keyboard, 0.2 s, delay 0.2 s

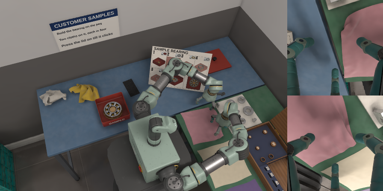R 497 1491 704, -7 100 -2, 59 2 -81, 91, tips 0 -54 147, 46 27 147, -46 27 147. L 442 1497 897, -5 100 7, 58 9 -81, 96, tips 0 56 147, 48 -28 147, -48 -28 147. Base. Camera 1560, 0 84 54, 100 -1 0

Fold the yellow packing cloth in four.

R> a7 f13 w2 q4 j1 z18 thumb 0 -3 0 index 2 2 0 middle -2 2 0 L> a1 f10 w1 z15
